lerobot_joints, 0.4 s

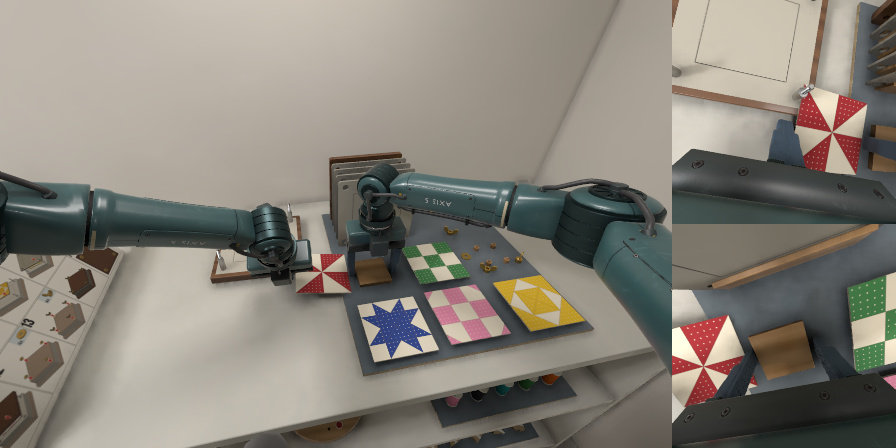R joints 80 32 -91 77 -98 82 -130, 540 -185 23, 0 -2 -100, -9 -100 2, 80. L joints 96 9 -119 84 -108 53 82, 551 -4 30, 42 -8 -90, -9 -100 5, 0. Torso joints 333. Base. Head -12 38. Camera 114 -17 494, 77 -16 -61, -20 -98 0
{"right_j1.pos": 79.6, "right_j2.pos": 32.4, "right_j3.pos": -91.3, "right_j4.pos": 77.1, "right_j5.pos": -97.9, "right_j6.pos": 82.1, "right_j7.pos": -129.5, "right_grip.pos": 73, "left_j1.pos": 96.3, "left_j2.pos": 8.9, "left_j3.pos": -119.4, "left_j4.pos": 84.0, "left_j5.pos": -107.6, "left_j6.pos": 52.9, "left_j7.pos": 81.8, "left_grip.pos": 0, "t1.pos": 333.4, "forward.pos": 0.0, "left.pos": 0.0, "turn_left.pos": 0.0, "pan.pos": -11.5, "tilt.pos": 37.8}

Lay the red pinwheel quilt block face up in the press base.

{"right_j1.pos": 79.3, "right_j2.pos": 32.3, "right_j3.pos": -91.5, "right_j4.pos": 76.9, "right_j5.pos": -98.0, "right_j6.pos": 81.7, "right_j7.pos": -129.6, "right_grip.pos": 73, "left_j1.pos": 95.9, "left_j2.pos": 8.7, "left_j3.pos": -119.5, "left_j4.pos": 83.7, "left_j5.pos": -107.9, "left_j6.pos": 52.7, "left_j7.pos": 82.0, "left_grip.pos": 0, "t1.pos": 333.4, "forward.pos": 0.1, "left.pos": 0.2, "turn_left.pos": 0.0, "pan.pos": -11.4, "tilt.pos": 37.8}
